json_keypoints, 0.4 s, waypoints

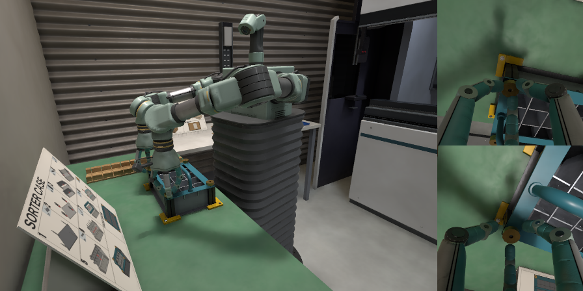R 505 -123 91, 0 0 -100, 27 96 0, 43, tips 0 -29 147, 25 15 147, -26 15 147. L 548 115 91, 0 0 -100, 54 -84 0, 20, tips 0 18 145, 13 -12 145, -17 -5 145. Base. Camera 840 750 472, -59 -74 -32, -78 63 -3
{"right": {"points": [505.7, -123.3, 210.9, 496.8, -153.5, 90.9, 514.0, -93.1, 90.9], "thumb": [0.0, -29.0, 146.6], "index": [25.5, 14.7, 146.8], "middle": [-25.9, 14.8, 146.7]}, "left": {"points": [548.5, 115.0, 211.2, 559.0, 98.0, 91.2, 537.4, 131.6, 91.2], "thumb": [0.0, 18.3, 145.3], "index": [13.3, -11.6, 145.3], "middle": [-17.1, -5.0, 145.2]}, "base": [0.0, 0.0, 0.000]}

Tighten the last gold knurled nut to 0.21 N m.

{"right": {"points": [505.7, -123.0, 210.6, 496.8, -153.2, 90.6, 514.1, -92.9, 90.5], "index": [25.4, 15.2, 146.4], "middle": [-26.4, 15.2, 146.4]}, "left": {"points": [548.7, 114.9, 210.9, 555.4, 104.7, 90.8, 541.2, 125.1, 90.9], "thumb": [-1.0, 0.3, 136.2], "index": [-3.7, 13.4, 129.3], "middle": [14.5, -7.6, 129.2]}, "base": [0.0, 0.1, 0.000]}
